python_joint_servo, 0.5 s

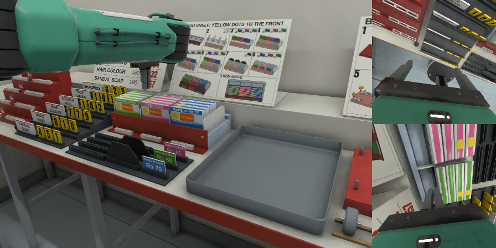R joints 82 18 -79 58 -97 95 -37, 741 -129 968, -8 2 -100, -97 23 8, 5. L joints 76 46 -57 107 87 -115 58, 557 250 1101, 0 0 -100, 0 -100 0, 110. Torso joints 656. Base. Camera -194 -627 1226, 87 32 -38, 33 -94 -5
right.servo_j([1.428, 0.313, -1.380, 1.018, -1.699, 1.664, -0.649])
right.gripper.move(0.005)
left.servo_j([1.335, 0.794, -0.995, 1.866, 1.521, -2.003, 1.012])
left.gripper.move(0.110)
torso.move(0.656)
base.move(0.000, 0.000, 0.000)

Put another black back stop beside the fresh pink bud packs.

right.servo_j([1.376, 0.573, -1.368, 1.534, -1.690, 1.673, -0.402])
right.gripper.move(0.008)
left.servo_j([1.335, 0.795, -0.995, 1.865, 1.520, -2.003, 1.011])
